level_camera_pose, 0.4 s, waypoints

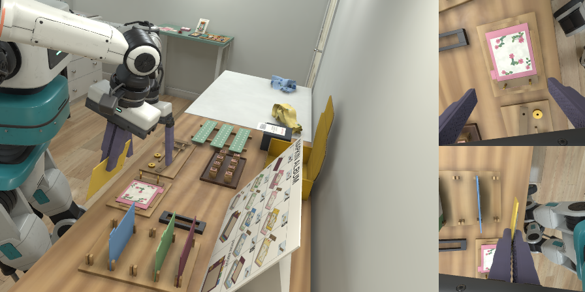R -178 394 600, -24 96 13, -92 -27 29, 4. L -132 508 832, 9 100 -5, -95 10 31, 115. Base. Camera 620, 7 47 88, 99 -14 0
R456598400476596513408473529004 L467627458509600495405510531115 B500500500

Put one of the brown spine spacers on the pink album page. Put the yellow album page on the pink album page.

R461602412447574541437433539000 L464602446535590473425544550116
